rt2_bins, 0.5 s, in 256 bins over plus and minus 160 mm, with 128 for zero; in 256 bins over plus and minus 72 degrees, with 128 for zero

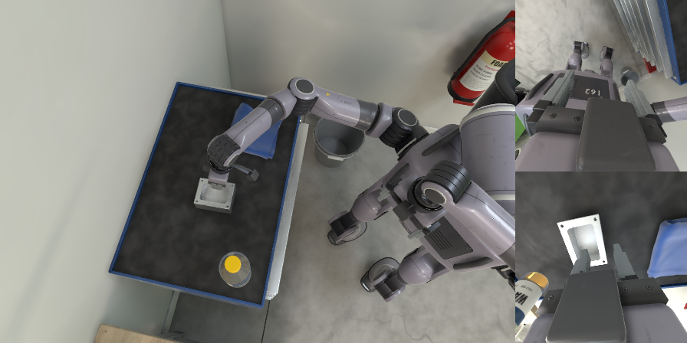R 550 -425 97, 11 -11 -99, -68 -73 1, 44. L 274 -55 293, 0 0 -100, 0 -100 0, 94. Camera 655 -55 1070, -20 -31 -93, -84 54 0

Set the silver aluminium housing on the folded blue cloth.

0 132 126 104 128 128 128 134 128 128 128 128 128 128 0
